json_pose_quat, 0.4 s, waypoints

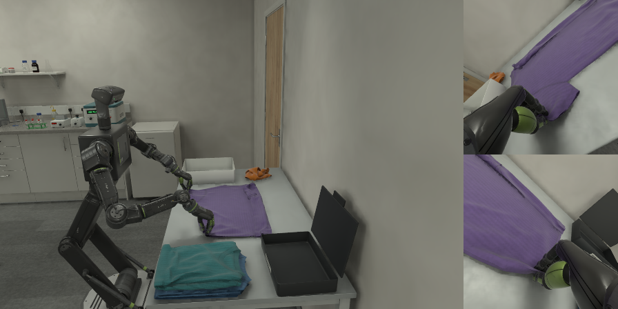R 541 -250 35, 3 0 -100, 99 14 3, 0, tips 14 35 126, 20 50 126, 2 50 127, -13 47 122, -27 49 109. L 397 208 51, 3 0 -100, -100 0 -3, 0, tips 14 -39 125, 22 -52 126, 3 -49 125, -12 -47 122, -27 -49 110. Base. Camera 629 -1641 852, 3 95 -30, 100 -4 -2
{"right": {"position": [0.541, -0.250, 0.035], "rotation": [0.009, 0.657, 0.754, 0.010], "gripper": 0.000, "thumb": [0.014, 0.035, 0.126], "index": [0.020, 0.050, 0.126], "middle": [0.002, 0.050, 0.127], "ring": [-0.013, 0.047, 0.122], "little": [-0.027, 0.049, 0.109]}, "left": {"position": [0.397, 0.208, 0.051], "rotation": [0.013, -0.709, 0.705, -0.009], "gripper": 0.000, "thumb": [0.014, -0.039, 0.125], "index": [0.022, -0.052, 0.126], "middle": [0.003, -0.049, 0.125], "ring": [-0.012, -0.047, 0.122], "little": [-0.027, -0.049, 0.110]}, "base": [0.000, 0.000, 0.000]}

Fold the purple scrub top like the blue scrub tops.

{"right": {"position": [0.547, -0.250, 0.041], "rotation": [0.010, 0.653, 0.757, 0.010], "thumb": [0.021, 0.080, 0.102], "index": [0.018, 0.029, 0.115], "middle": [0.006, 0.036, 0.119]}, "left": {"position": [0.416, 0.208, 0.077], "rotation": [0.008, -0.702, 0.712, -0.009], "thumb": [0.021, -0.080, 0.102], "index": [0.018, -0.027, 0.114], "middle": [0.005, -0.039, 0.119]}}
